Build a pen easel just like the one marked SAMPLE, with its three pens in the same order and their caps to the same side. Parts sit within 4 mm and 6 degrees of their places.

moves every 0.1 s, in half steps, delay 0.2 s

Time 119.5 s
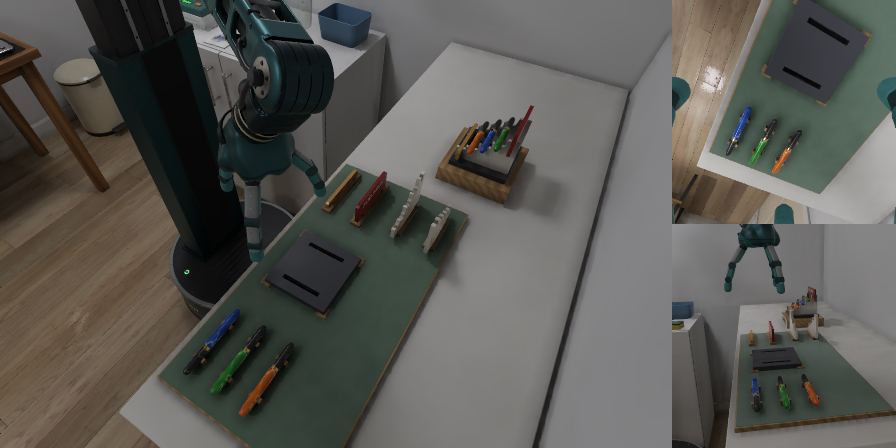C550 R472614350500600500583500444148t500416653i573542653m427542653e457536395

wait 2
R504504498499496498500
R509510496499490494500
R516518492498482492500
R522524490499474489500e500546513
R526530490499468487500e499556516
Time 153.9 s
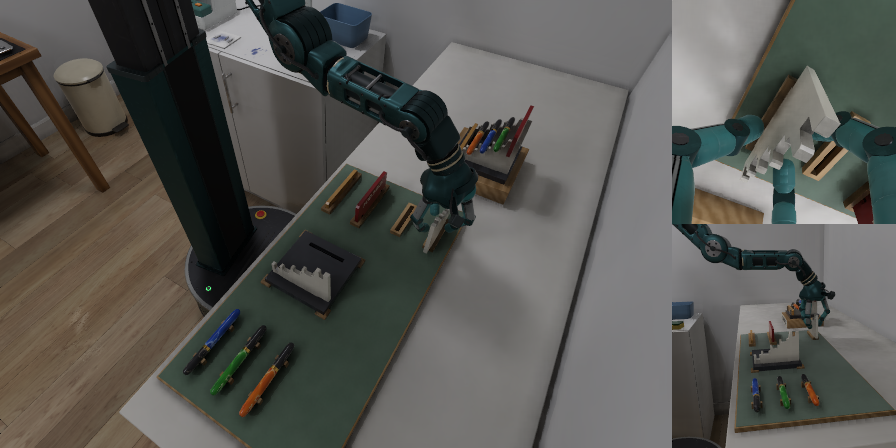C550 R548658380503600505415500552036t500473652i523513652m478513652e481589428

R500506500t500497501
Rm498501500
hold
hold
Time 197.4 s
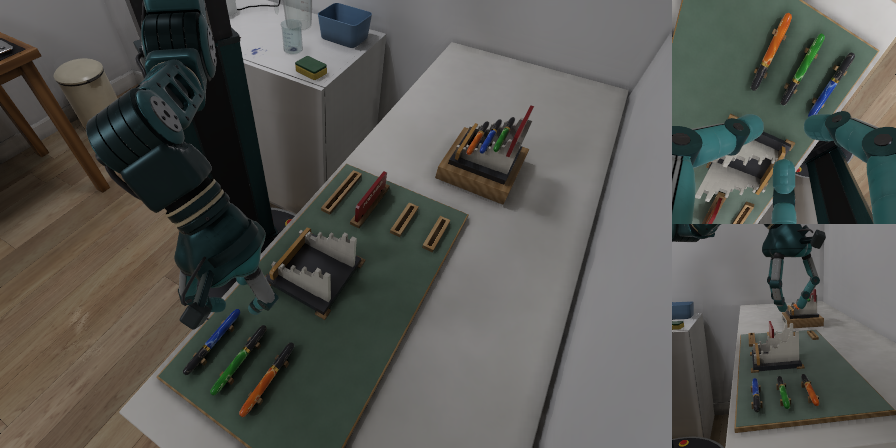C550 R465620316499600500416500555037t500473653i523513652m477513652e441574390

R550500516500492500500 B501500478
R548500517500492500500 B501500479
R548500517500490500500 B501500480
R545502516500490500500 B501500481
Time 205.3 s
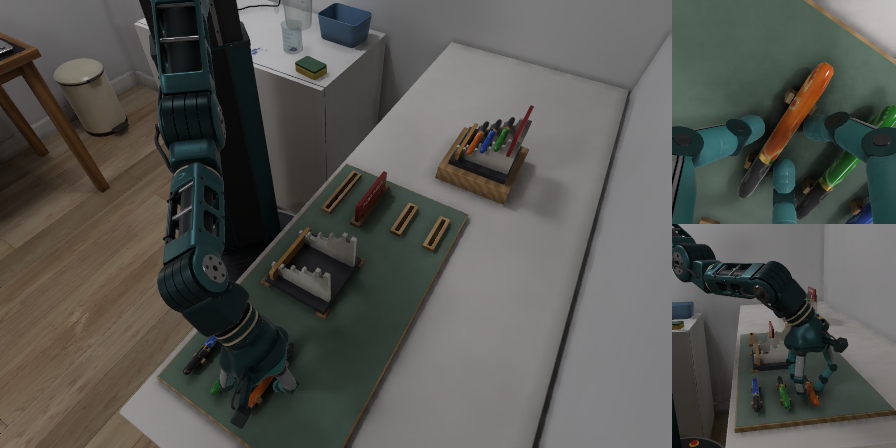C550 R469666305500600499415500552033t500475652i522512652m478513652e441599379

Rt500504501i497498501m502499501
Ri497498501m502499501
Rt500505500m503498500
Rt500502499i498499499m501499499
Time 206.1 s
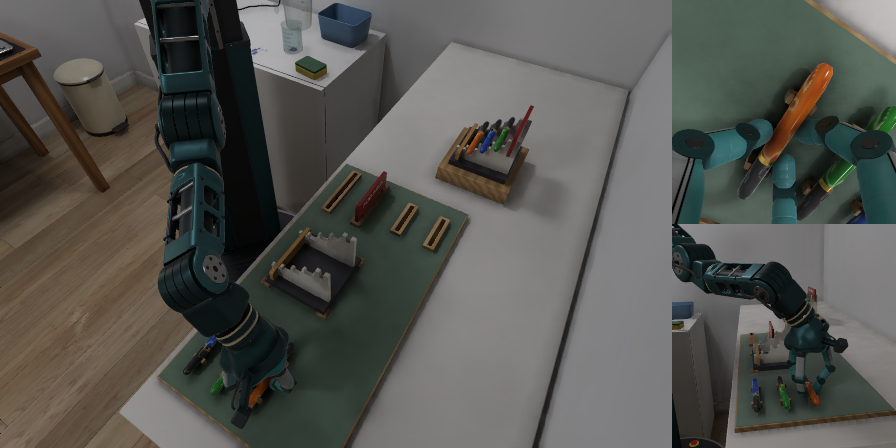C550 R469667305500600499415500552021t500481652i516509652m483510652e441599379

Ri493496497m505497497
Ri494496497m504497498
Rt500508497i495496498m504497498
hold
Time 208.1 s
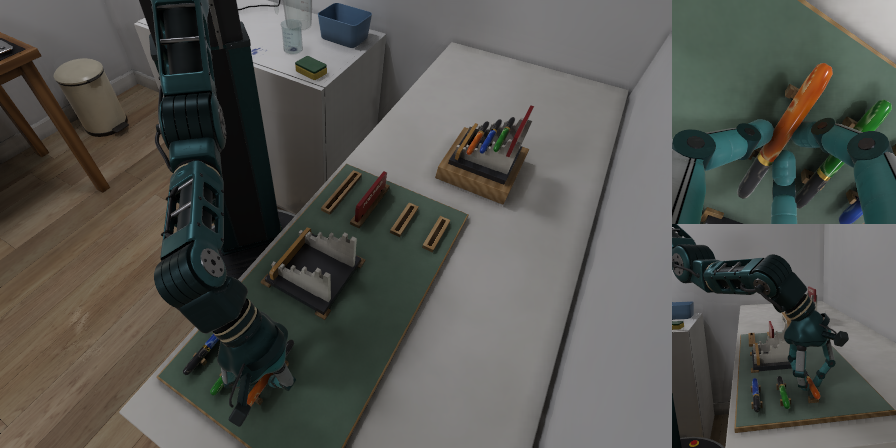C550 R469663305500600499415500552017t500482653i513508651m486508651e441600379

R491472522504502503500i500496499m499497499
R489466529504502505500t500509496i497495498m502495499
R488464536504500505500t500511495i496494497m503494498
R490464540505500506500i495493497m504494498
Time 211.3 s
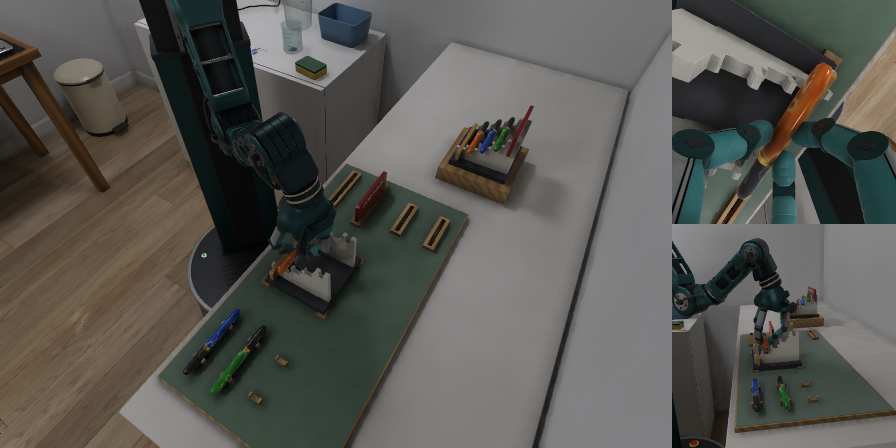C550 R479654362480597514418475551017t500482652i513508651m486508650e448627412

R499506503498502501500t500510496i497493498m502494498
R499508503t500509496i497494498m501494498
R499510503i498494497m501494498
R499514503t500508496i498495498m500495499
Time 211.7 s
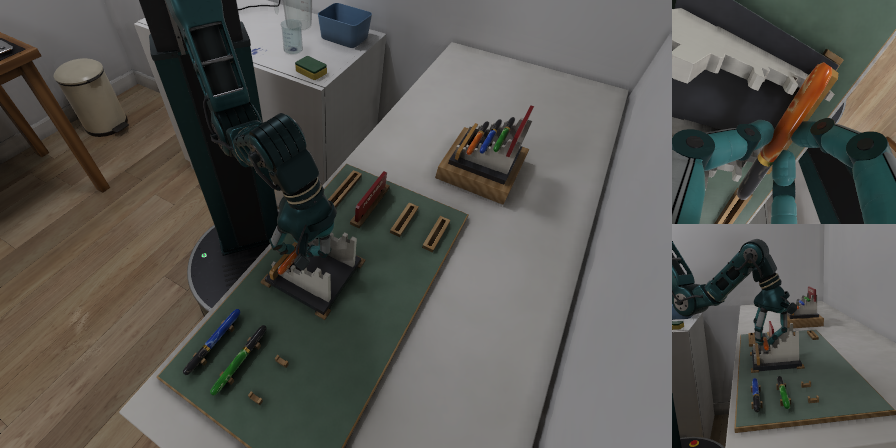C550 R479655362480597514418475551016t500482652i513508652m486508651e448627413

R499514503i499495498m500495499
R500512500t500509496i498494498m500495499
R502508499t500510495i497494497m501494498
R500506500t500511495i496493497m502493498
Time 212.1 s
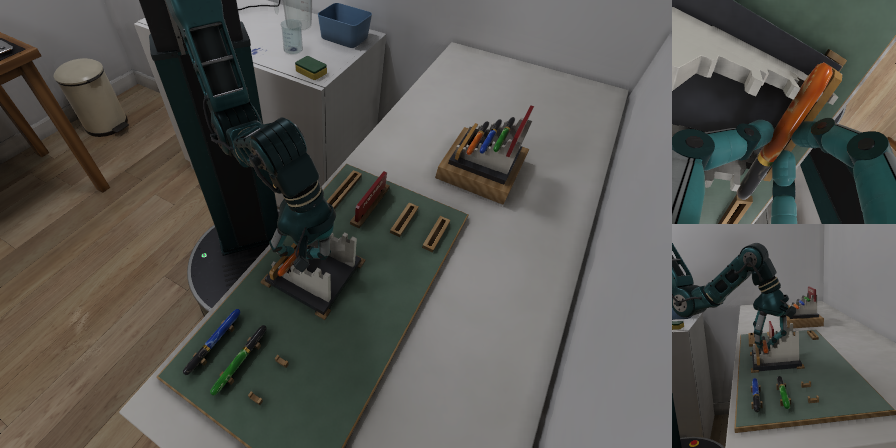C550 R479657362480597514418475552016t500482652i513508651m486508651e448628414

Rt500510496i497493498m502493498
Ri497493498m502493498
Ri497493498m502493498
Ri497493497m501493498
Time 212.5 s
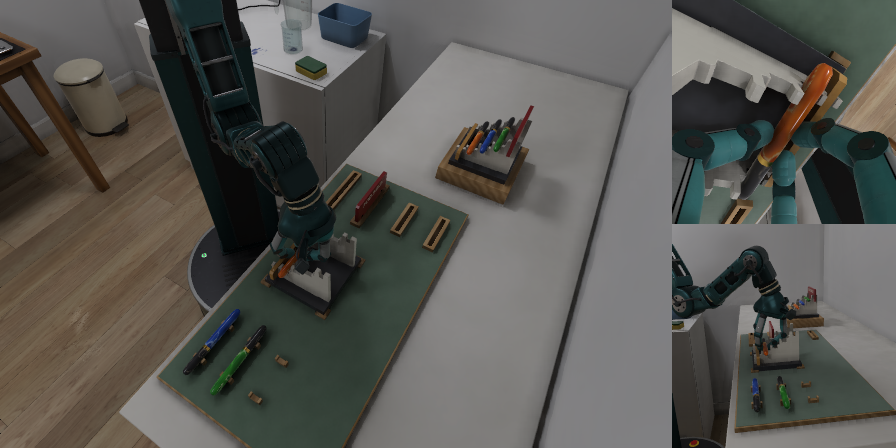C550 R479659362480597514418475552016t500482652i513508651m486508650e447628414

Ri498494498m501494499
Rt500509496i498494498m500495499
R500502500i498495498m500495499
Rt500504498i499497499m500497499
Rt500500501i499500500m501500500
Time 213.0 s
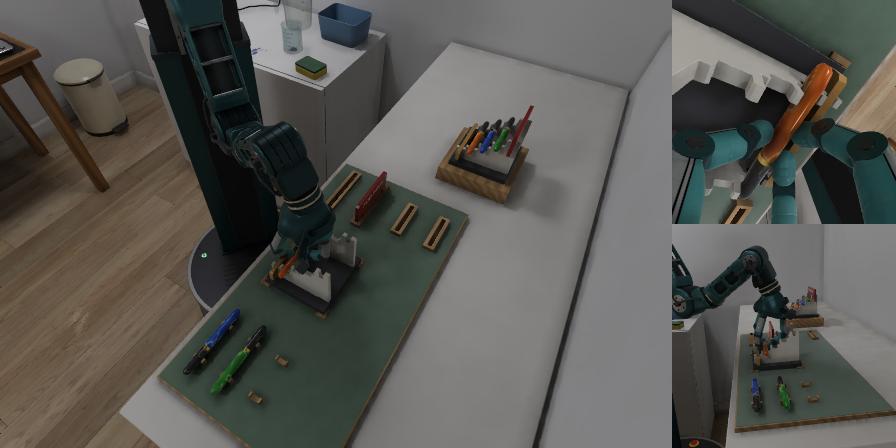C550 R479658362480597514418475552016t500482652i513508651m486508651e447628414

Rt500499500i501500500m499500500
Rt500499500i502501500m498501500
Rt500498499i502501500m497501500
Rt500498499i503502500m497502500
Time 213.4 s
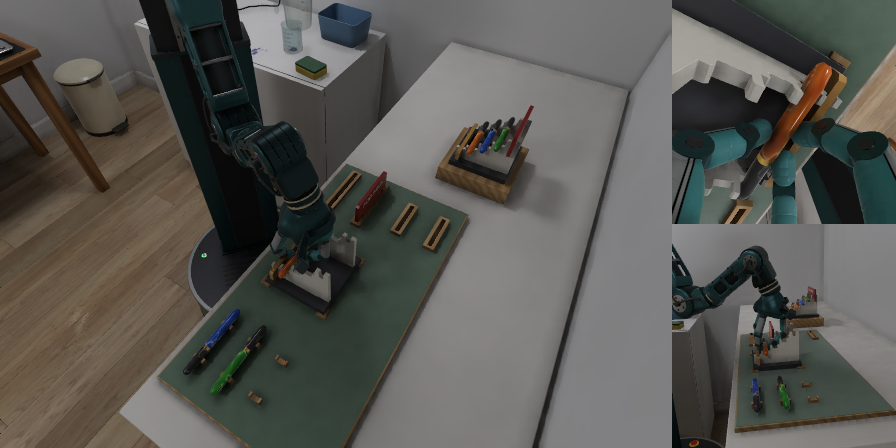C550 R479659362480597514418475552018t500480653i514508651m486508651e447628414

Rt500496500i507504501m494504501
Rm494504502
Rm496502502
hold
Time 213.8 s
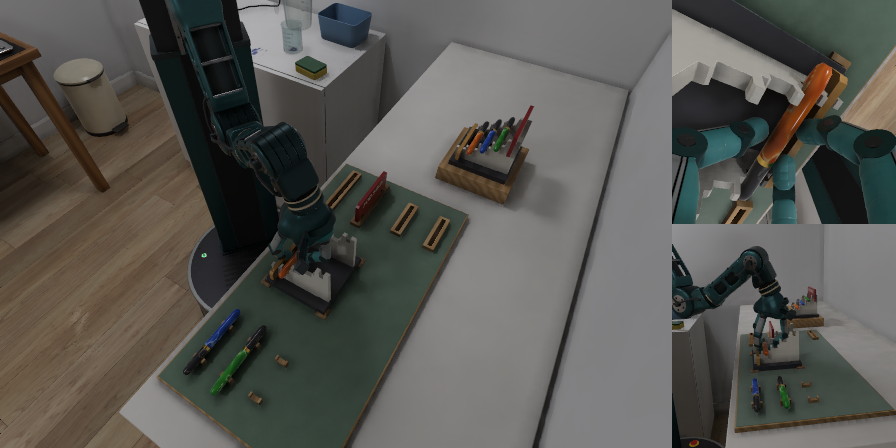C550 R479659362480597514418475552028t500477652i519511652m481511651e447628415

hold
Ri502501501
Ri501501501
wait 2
R502496499
R504490498t500499500i502501500m499500500
R504484498i501501500
R504478498t500498500
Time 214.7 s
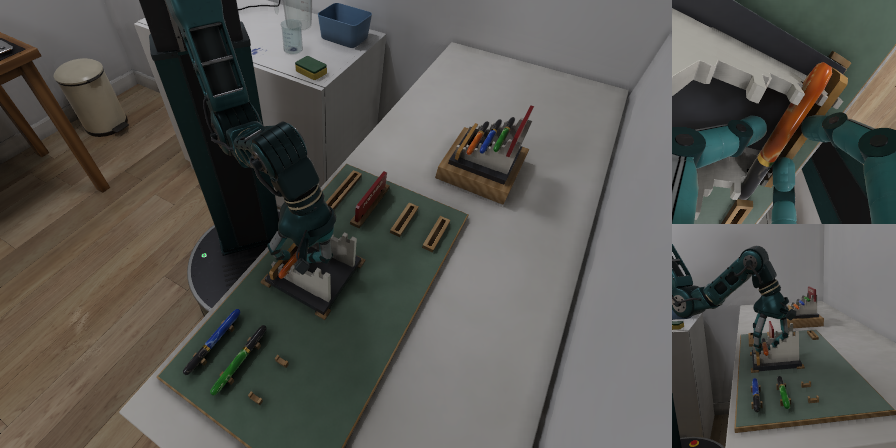C550 R479658362480597514418475552033t500475652i522512653m478513653e447628414

R504478498t500499500
R503480496
R501484497
R501488497
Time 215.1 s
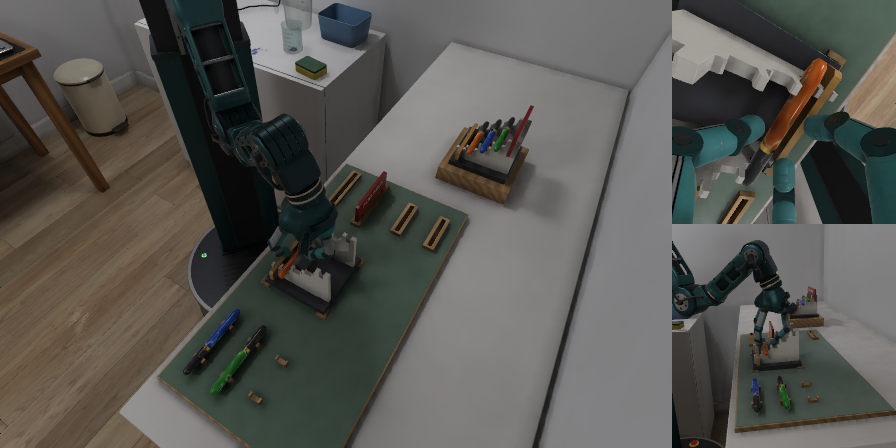C550 R480654362480597514418476552036t500474653i523513653m478513653e449627413

hold
hold
hold
R496490500498500496500
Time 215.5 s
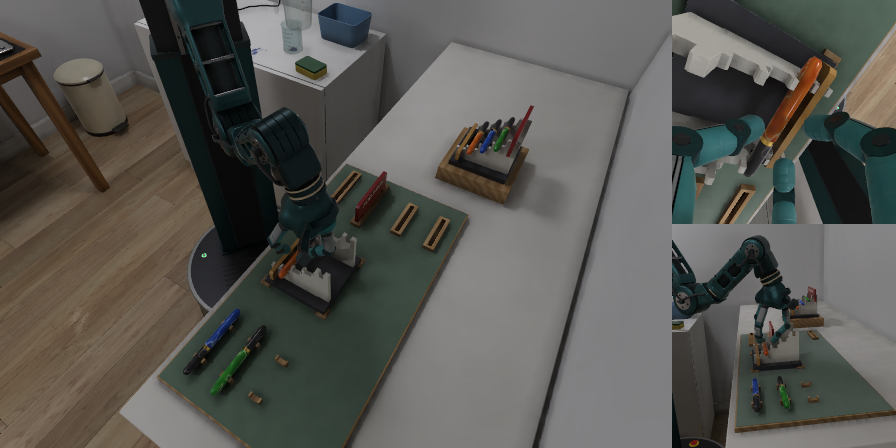C550 R480652361480597514418476552036t500474653i523513653m478513653e449626411

R489478501494498492500
R477472493491496486500
R468472484491492485500t500499500m499501500
R459482469493486486500
R453494456495480489500
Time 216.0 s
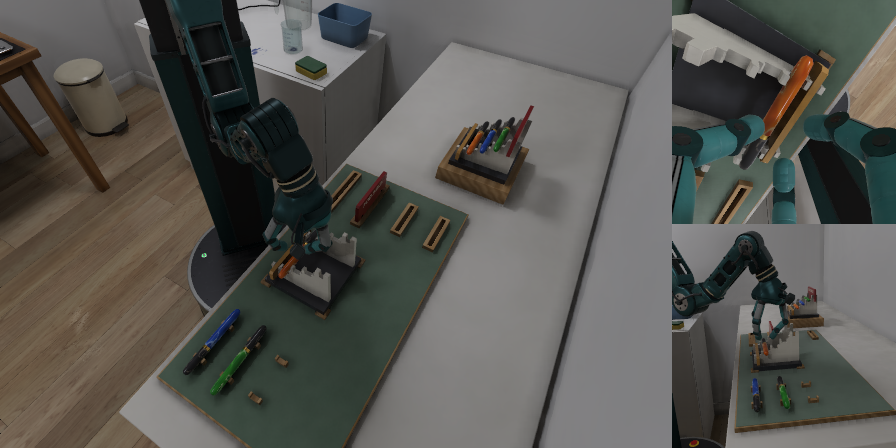C550 R478649361485598510416482551036t500474653i523513653m478513653e447627412

R451502448496478491500
R453502447497478493500i501501500
R457500447497478495500
R459502446498478496500
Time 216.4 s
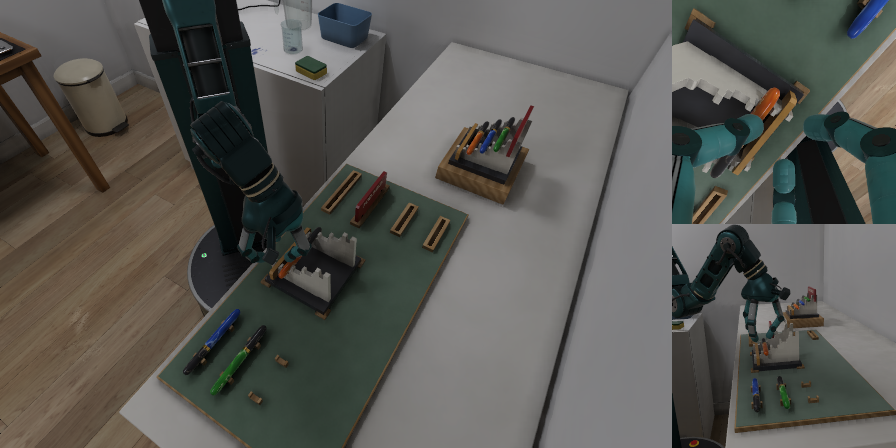C550 R469646352493600504409492541037t500473653i523513653m477513653e441626408

R459504446498478496500
R459506446497478495500
R460508448497478495500
R460512448498480496500
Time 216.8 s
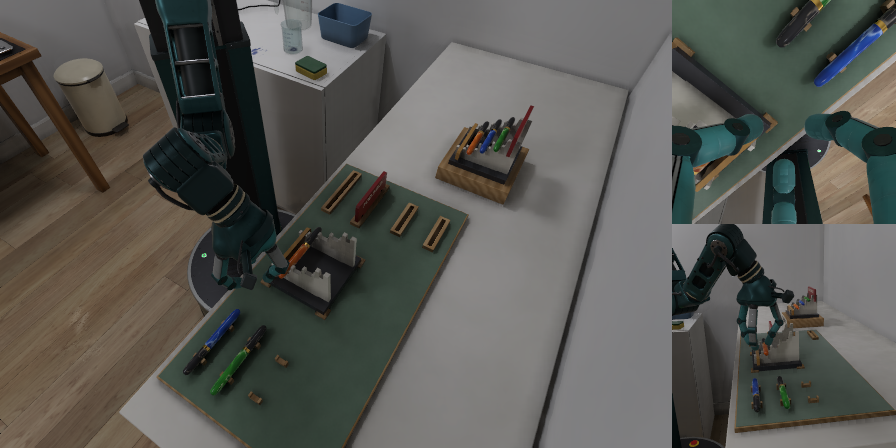C550 R461647341496600502403496526038t500473653i524514653m477514653e436622400

R462516447499480498500
R464520446496480497500
R469518453496484497500
R473514462497486499500
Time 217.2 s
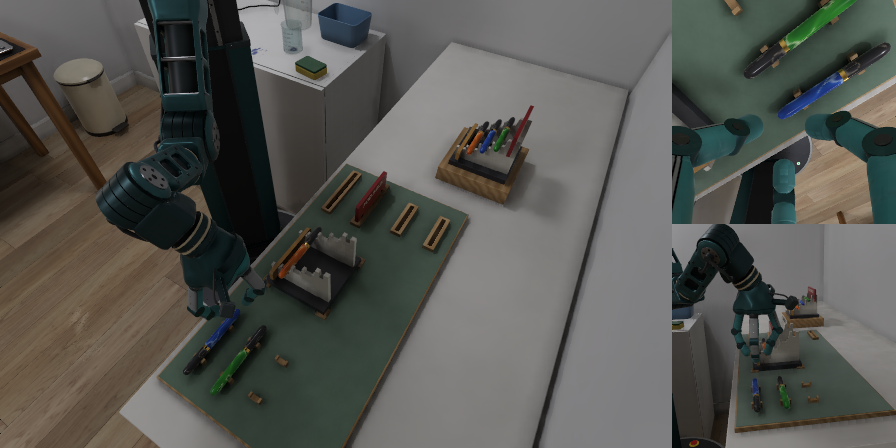C550 R452649330499600501401499511038t500473653i524514653m477514653e431616392

R480510472500490500500
R485508478500492500500
R492504488
hold
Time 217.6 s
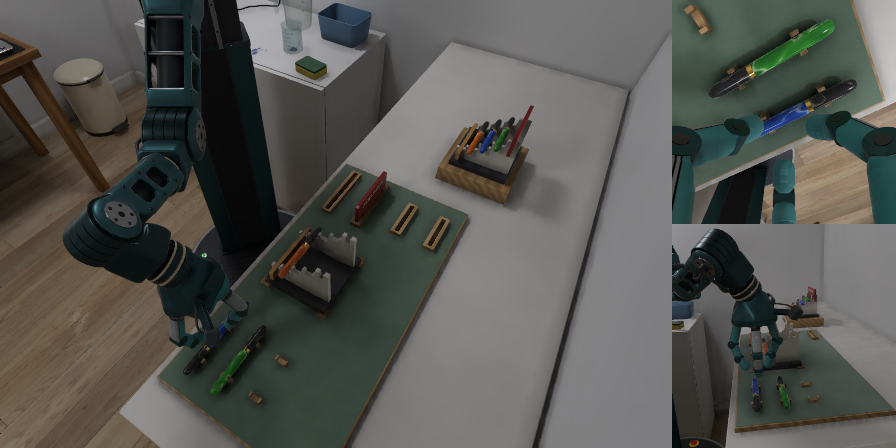C550 R447653321500600500400500500038t500473653i524514653m477514653e428610386

hold
hold
R502504499500496500500
R502508499500490500500
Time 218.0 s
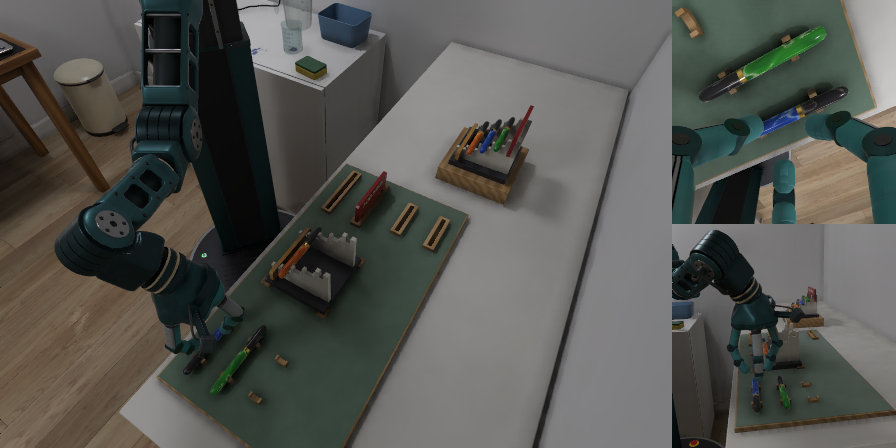C550 R446653320500600500400500498038t500473653i524514653m477514653e428608384

R502510499500482500500
R502512499500476500500
R502516499500472500500
R502518499500470500500
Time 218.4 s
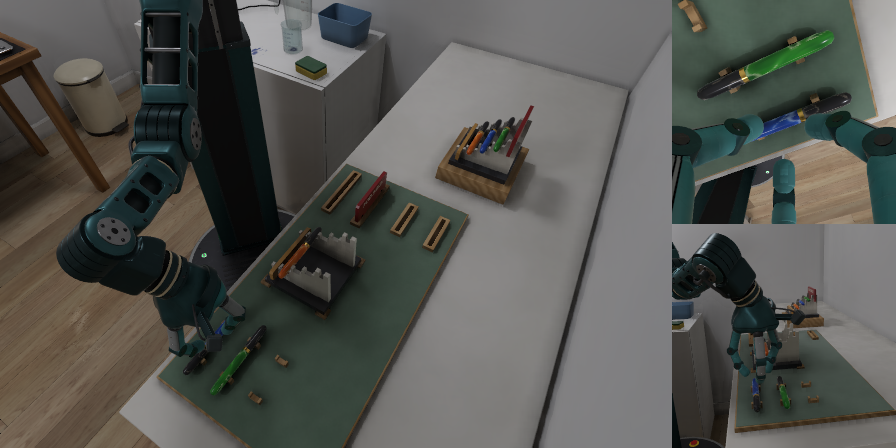C550 R446655320500600500401500489038t500473653i524514653m477514653e428607384

R502516499500470500500
R502516499500470500500
R500514500500472500500
R500512500500476500500
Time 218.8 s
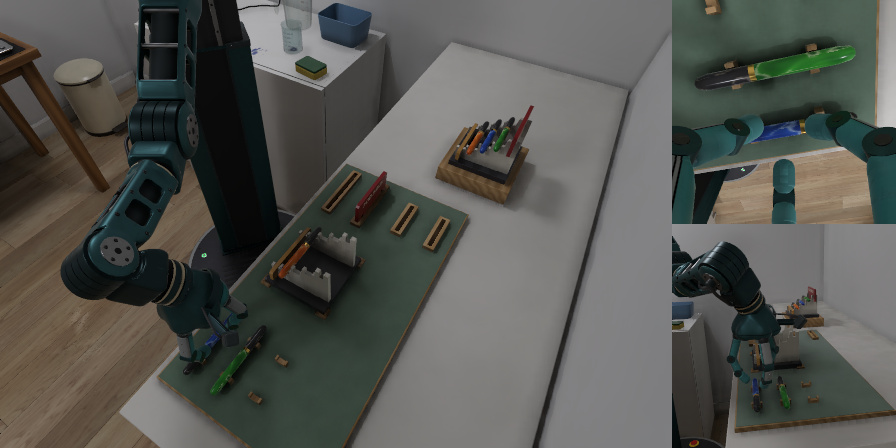C550 R446659320500600500405500468038t500473653i524514653m477514653e428603381

R499508498500484500500
R500508500500488500500
hold
hold
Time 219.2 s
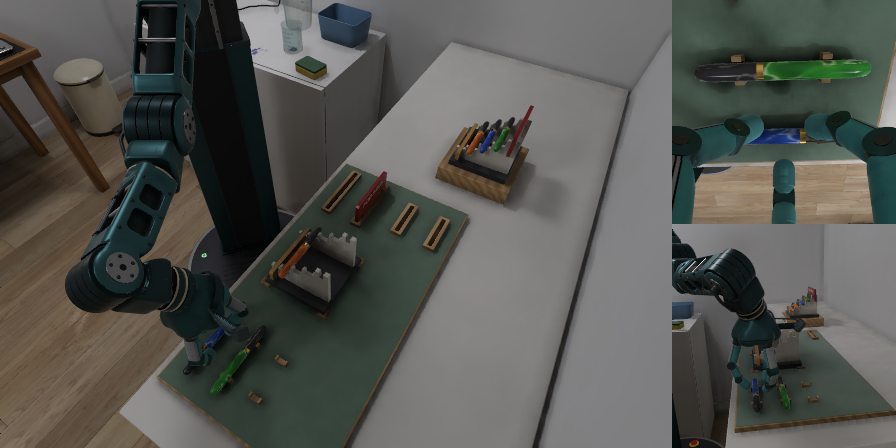C550 R446661319500600500411500454038t500473653i524514653m477514653e429599378

hold
R498504501
R497508499
R497514499
R497516499
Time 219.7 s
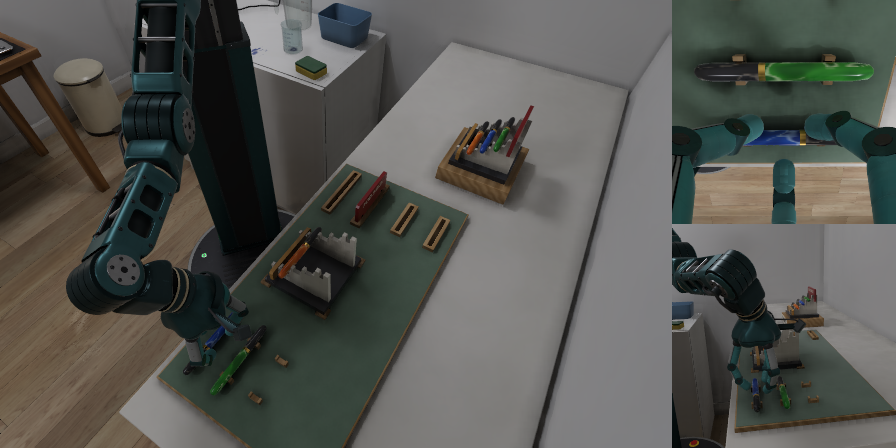C550 R446662319500600500412500452038t500473653i524514653m477514653e429598377

R498516501
R498514501
R499512503
R499510503
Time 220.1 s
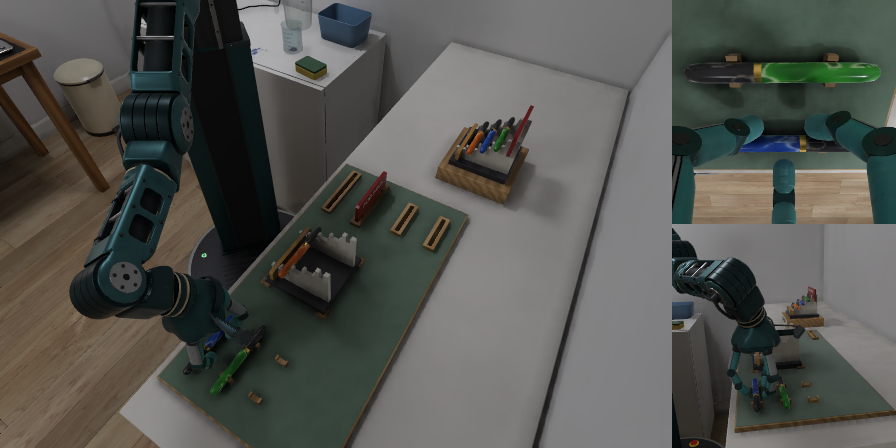C550 R446665319500600500412500452038t500473653i524514653m477514653e429597376

hold
R500502500
hold
hold
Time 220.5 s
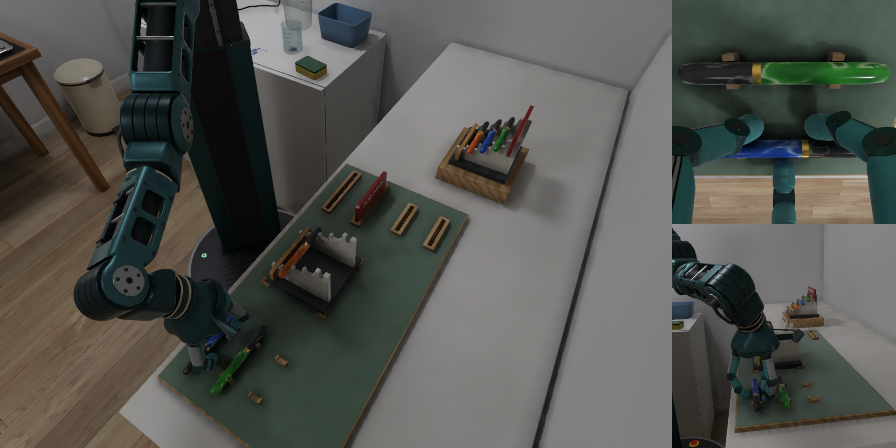C550 R445667320500600500412500452038t500473653i524514653m477514653e429597377

Rt500503500i497498500m503498500
Rt500505500i495497500m505497500
Rt500505500
Rt500505500i495497500m505497500
Rt500501499i498499499m502499499
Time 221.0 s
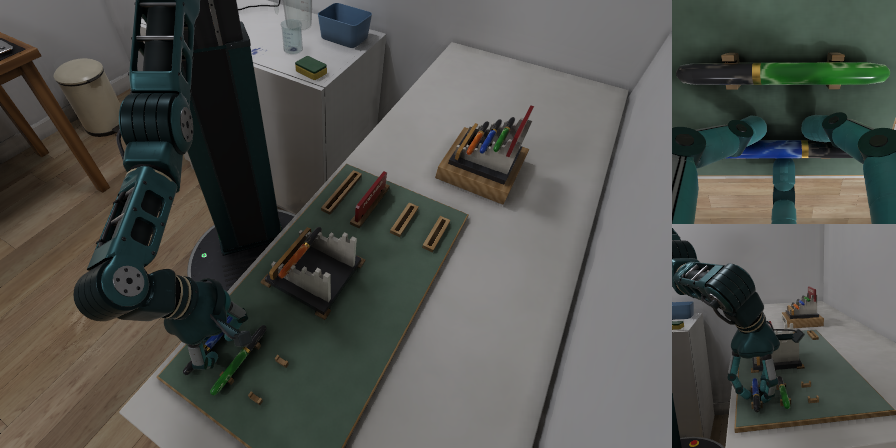C550 R446667320500600500412500452031t500476653i521512653m480512653e429597376

Rt500504498i494497497m506497497
Rt500502500i498499500m502499500
Rt500501500i498499499m503498499
Rt500503499i494497498m507496497
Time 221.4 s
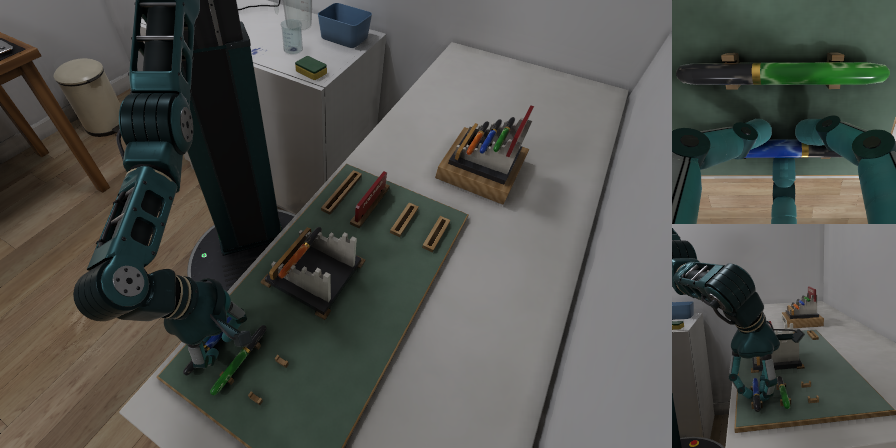C550 R445667320500600500412500452021t500481651i516509651m484509652e429597376

Rt500504498i493496497
Rt500503499i495497498m506497497
Ri495497498m507496497
Rt500502499
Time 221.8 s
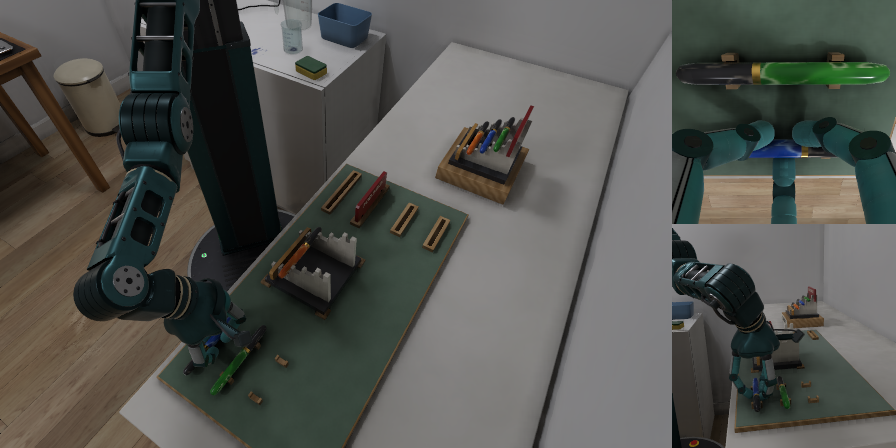C550 R445667320500600500412500452018t500482651i514508651m484509652e429597376

Rt500503499
Ri495497497
Rm508496496
R500498500i494497497
R500494500m508495496
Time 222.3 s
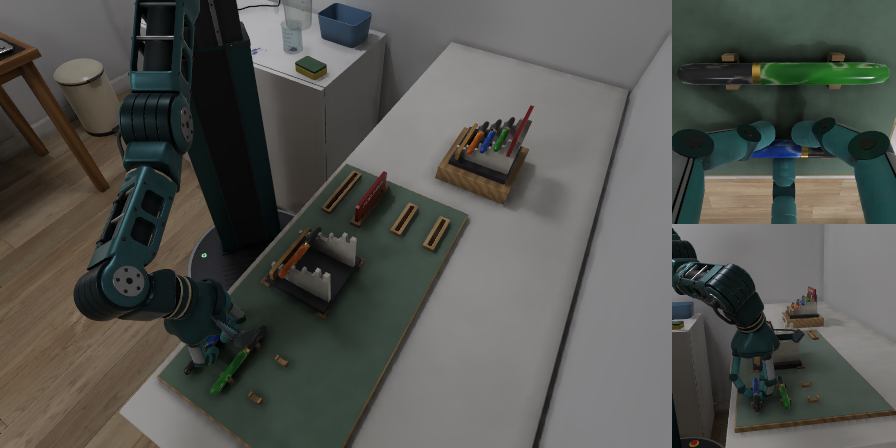C550 R446667320500600500412500452018t500483651i514508651m484509652e429597376

R500492500t500503498
R500490500
R500490500m509495496
R500490500i494496497
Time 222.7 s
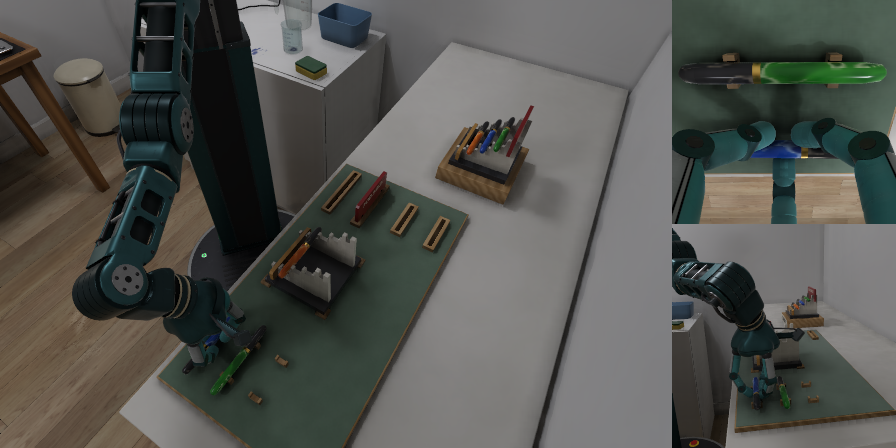C550 R446666320500600500412500452017t500483651i513508651m484509652e429598377

R500492500t500503499
R500492500
Rm510494495
Rt500504498i493496496
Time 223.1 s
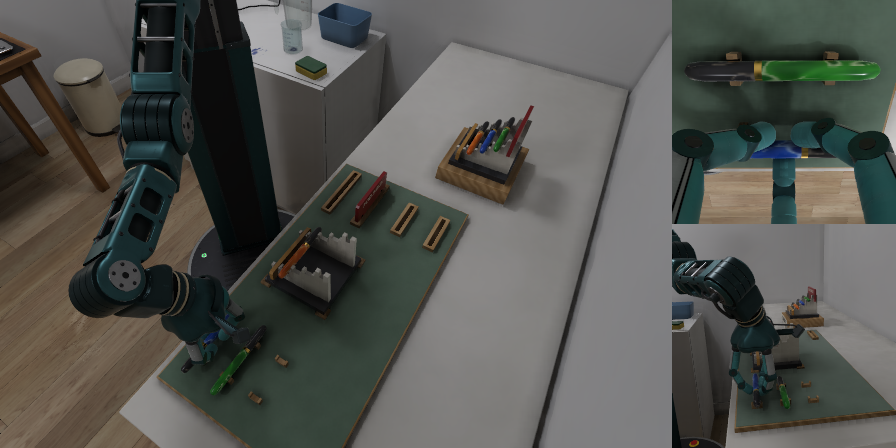C550 R446664320500600500412500452017t500484650i513508651m484509652e429598377

hold
hold
R500496500
R500486500e501488502
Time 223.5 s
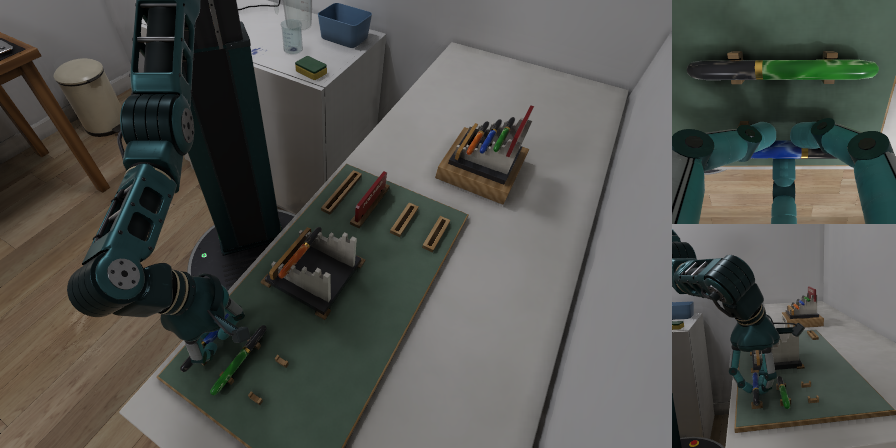C550 R446663320500600500412500452016t500484650i513507650m484509652e429598377

R500472500e501472502
R500458500e501460502
R500448500t500503499e501460502
R500452500e501462502
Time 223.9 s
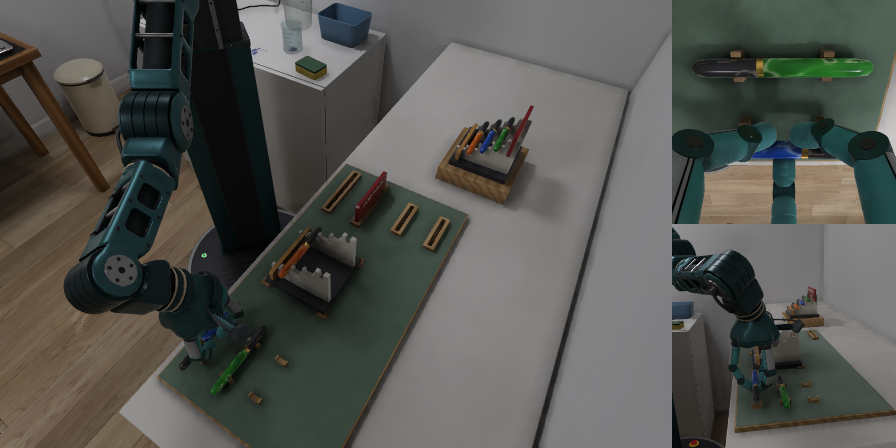C550 R446660320500600500412500452016t500484650i513507650m484509652e429596377

R501460502e501462502
R501460502e501460502
R500456500e500458500
R500456500e500458500
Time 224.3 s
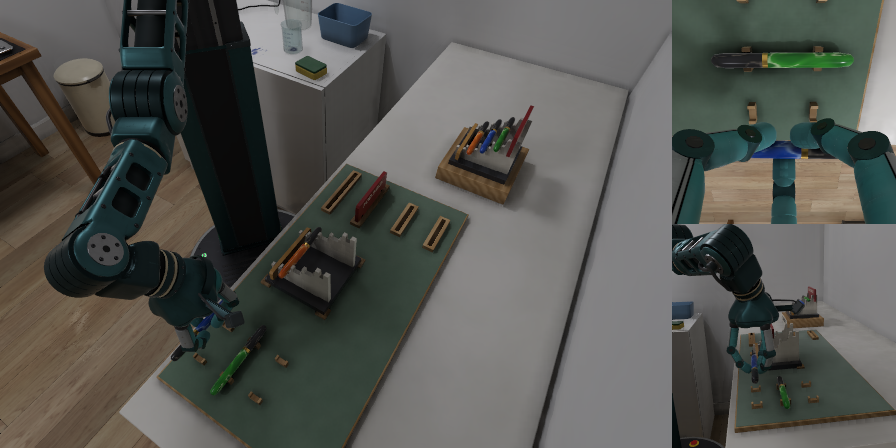C550 R446651320500600500412500452016t500484650i513507650m484509652e429588377

R500458500e500458500
R500462500e500458500
R500462500e500458500
R500458500e500458500
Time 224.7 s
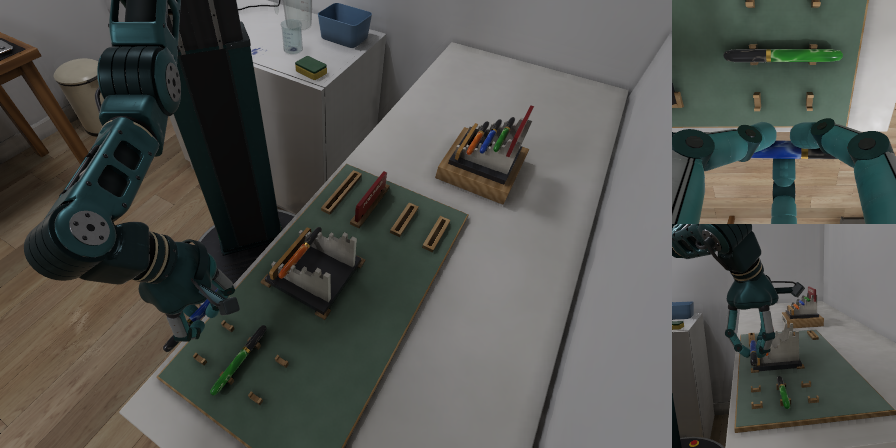C550 R446642320500600500412500452016t500484650i513507650m484509652e429579377

R500458500e500458500
R500466500e500458500
R500480500e500466500
Re500484500
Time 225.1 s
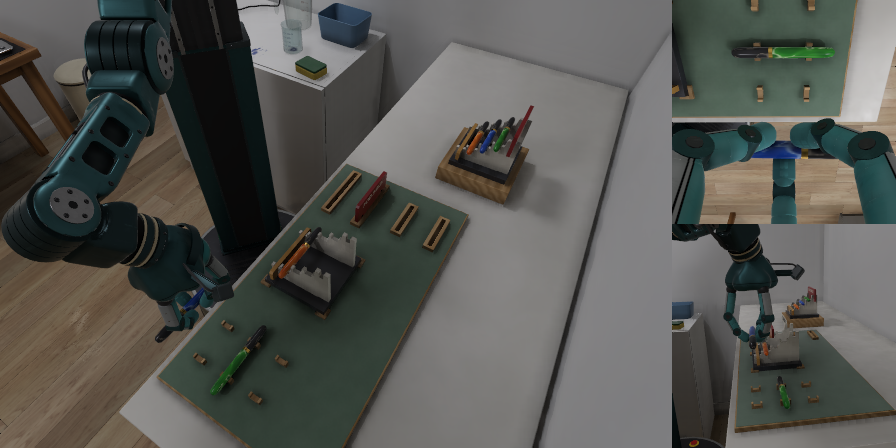C550 R446633320500600500412500452016t500484650i513507650m484509652e429570377

R500500500
hold
hold
hold
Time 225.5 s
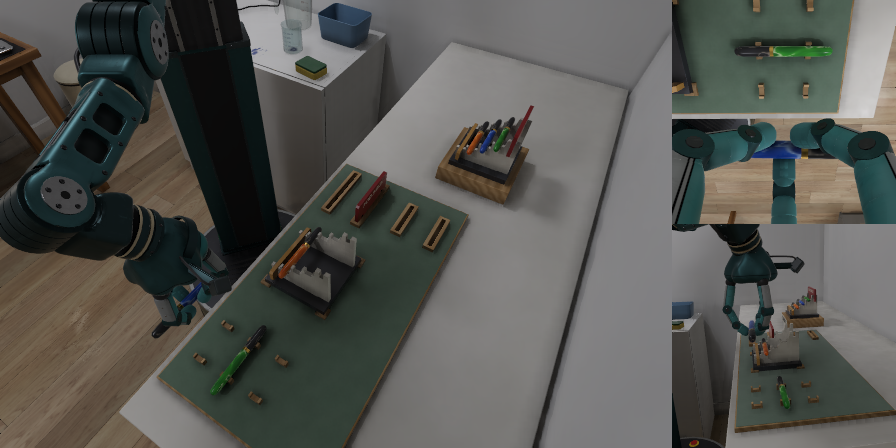C550 R446631320500600500412500452016t500484650i513507650m484509652e429566377

R500498496496494502500
R500496491493488503500
R503496488490482502500
R504496485488476503500
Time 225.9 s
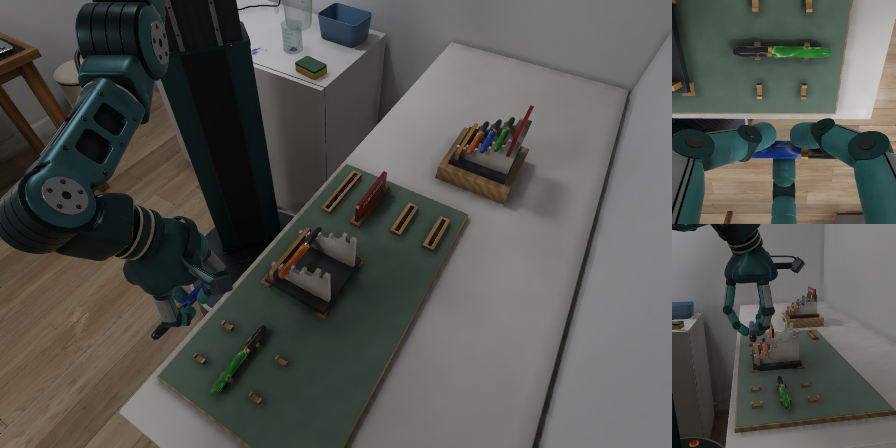C550 R445631319500600498413499450016t500484650i513507650m484509652e429566377

R507494481486470504500
R510492480485466505500
R513490481485466505500
R512490483485466505500
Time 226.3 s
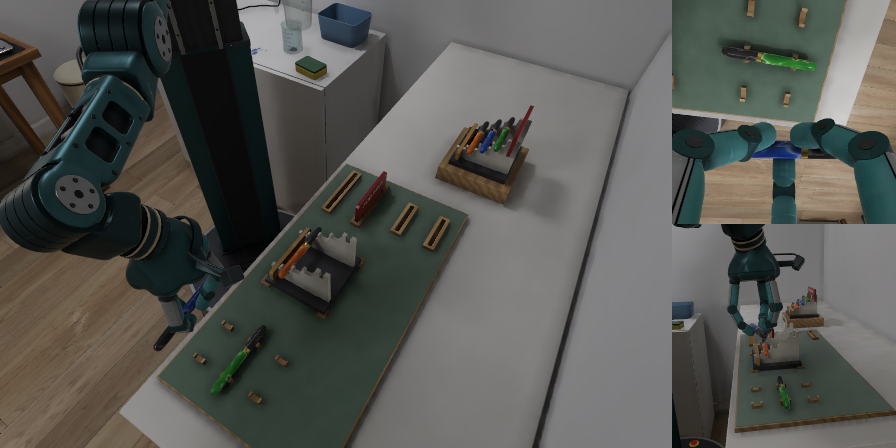C550 R446630315498599489424492435016t500484650i513507650m484509652e431564376

R515492484487466506500
R517494485489464505500
R520494486489464505500
R518494487489464505500
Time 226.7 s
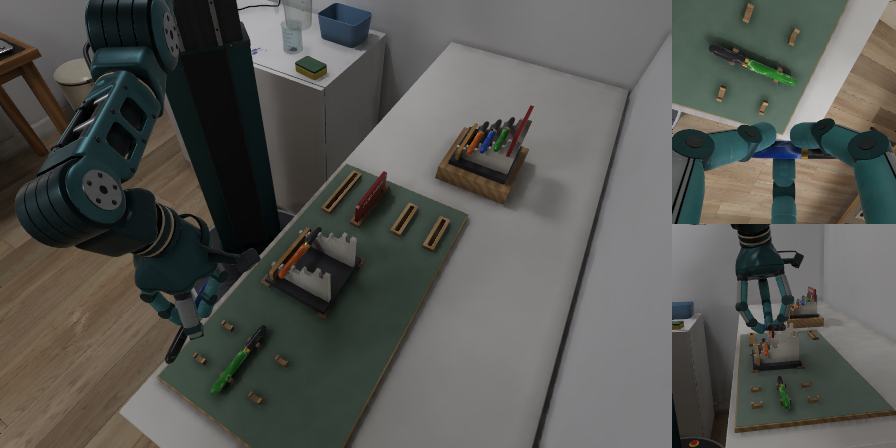C550 R449628311499598479443482420016t500484650i513507650m484509652e434563375

R520496491489464505500
R521496492489464505500
R522500496491464504500
R525500497492464506500
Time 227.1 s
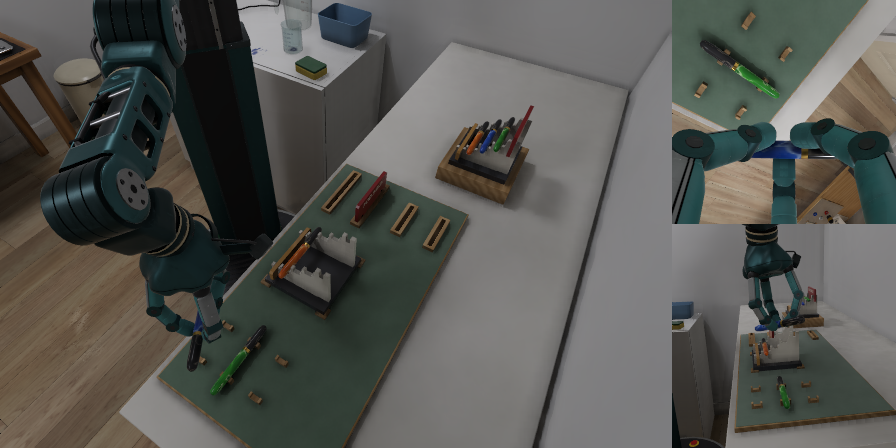C550 R454627309502596471467473410016t500484650i513507650m484509652e437561375

R523502498492464506500
R526502499492462506500
R527502501494462507500
R528500502494464507500
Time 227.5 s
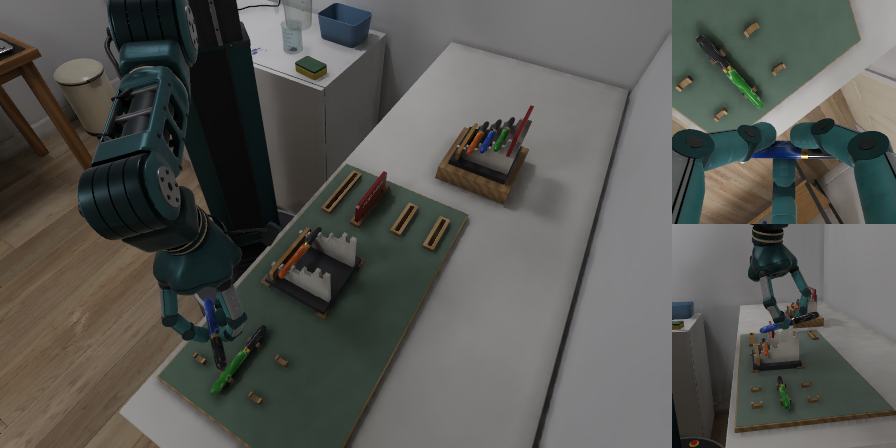C550 R459627308507594466492467406016t500484650i513507650m484509652e441561375

R527500505496464506500
R528502509497464508500
R528502509497462508500
R529504511497462508500
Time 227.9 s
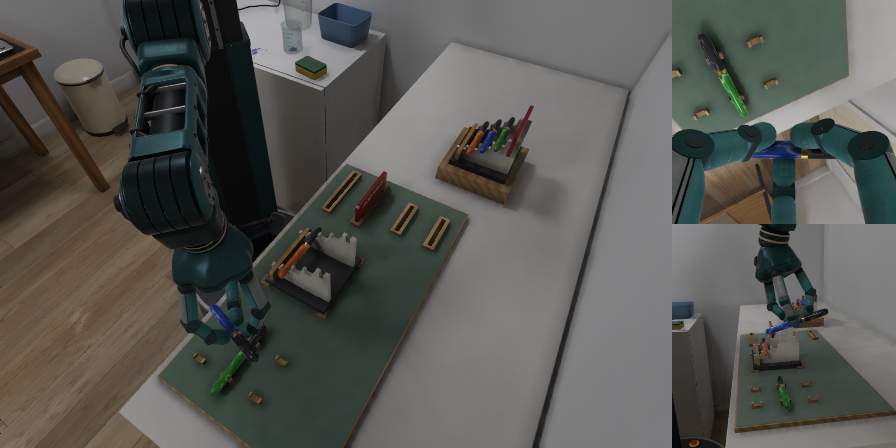C550 R464628309512593466519464409016t500484650i513507650m484509652e445561376

R528506513499464507500
R529506515502464508500
R527504516502464508500
R526502519502462508500
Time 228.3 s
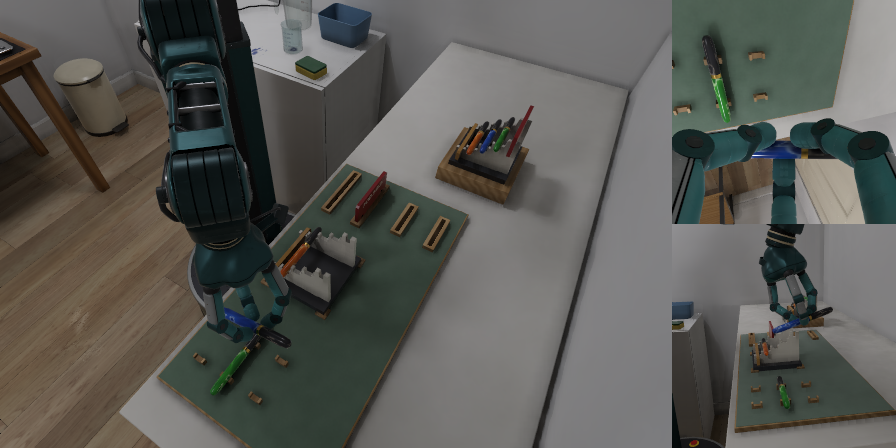C550 R471629311516594468545465418016t500484650i513507650m484509652e449561377

R525504521503462507500
R524506522504464509500
R522508523504464509500
R520508524503464507500
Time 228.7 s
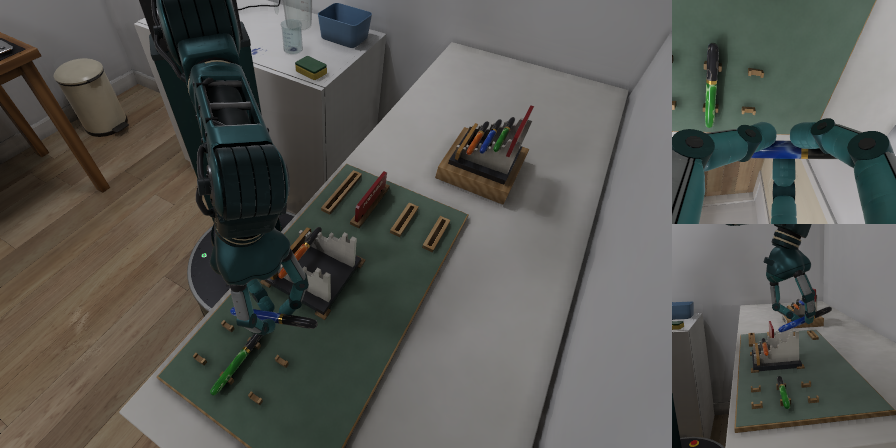C550 R476630315518595475568469433016t500484650i513507650m484509652e454561379

R518510525503462507500
R516510525502462508500
R513510527502464508500
R512510530504464509500
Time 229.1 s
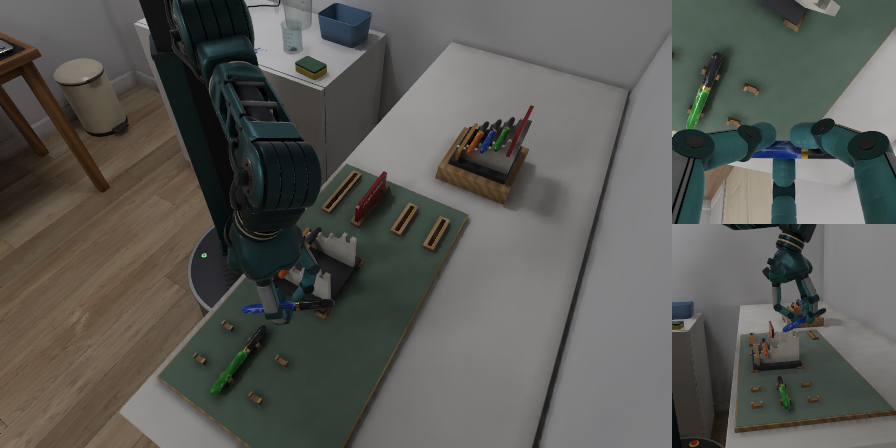C550 R480632320519597483585475453016t500484650i513507650m484509652e457563382

R510510531504464509500
R509510533502464510500
R505512535502464510500
R504510538505464511500
